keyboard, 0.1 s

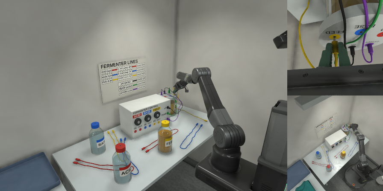R 292 545 1622, -38 73 56, -82 0 -57, 12. Base. Camera 1537, -1 33 94, 100 3 0

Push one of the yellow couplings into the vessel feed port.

> a1 w1 x12
